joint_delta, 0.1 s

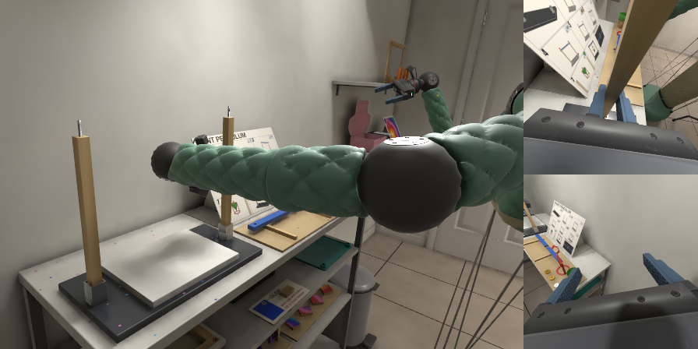R joints 9 41 41 133 -100 85 -30, 573 -516 408, 84 43 -34, 54 -76 36, 110. L joints 76 58 -84 77 -35 79 -93, 831 378 167, -17 -85 -50, -98 19 0, 19. Torso joints 734. Base. Camera 379 1115 465, 41 -87 -28, -90 -44 6

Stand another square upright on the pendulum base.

L496499500498498499498490 B500500500
